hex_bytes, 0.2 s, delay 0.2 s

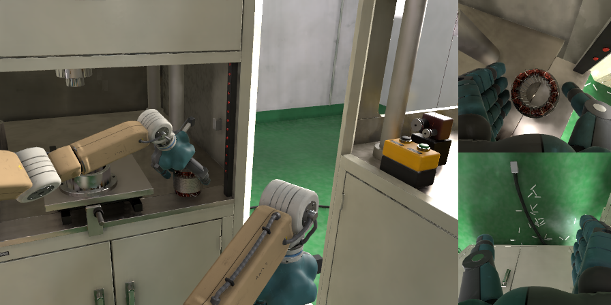R 105 585 584, 0 100 0, -41 0 91, 156, tips 0 -96 181, 43 93 184, 14 93 184, -14 93 184, -43 93 184. L -111 558 1236, 28 75 60, 81 14 -56, 105, tips 0 67 180, 43 -63 184, 14 -63 184, -14 -63 184, -43 -63 184. Camera 636, 1 37 93, 100 -4 0

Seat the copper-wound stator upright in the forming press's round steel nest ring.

8018047FE8008008000008008008008008008008008008008008008008008008007FF7FC7FD8008008008B580080380080085C80180085D80180080380180085D801
